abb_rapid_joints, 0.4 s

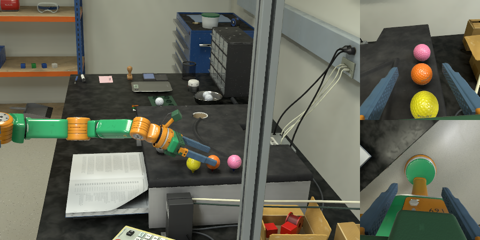R joints 139 -3 -73 69 -45 115 -90, 227 29 179, 0 0 -100, 0 -100 0, 80. L joints 73 59 -52 51 -153 49 45, 533 575 54, 63 65 -42, 72 -69 0, 80. Torso joints 711. Camera 1220 -533 702, -54 75 -38, 80 60 3
T_ROB_R: MoveAbsJ [138.7,-2.8,-72.6,68.6,-45.0,115.2,-90.1], vmax, fine, tool0;
T_ROB_R: g_MoveTo 80.0;
T_ROB_L: MoveAbsJ [73.2,58.7,-51.9,51.2,-153.1,49.1,45.0], vmax, fine, tool0;
T_ROB_L: g_MoveTo 79.6;
Set_torso [711.4];

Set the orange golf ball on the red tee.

T_ROB_R: MoveAbsJ [138.8,-2.8,-72.5,68.6,-45.0,115.1,-90.1], vmax, fine, tool0;
T_ROB_L: MoveAbsJ [71.0,68.8,-50.2,71.4,-150.0,60.3,48.7], vmax, fine, tool0;
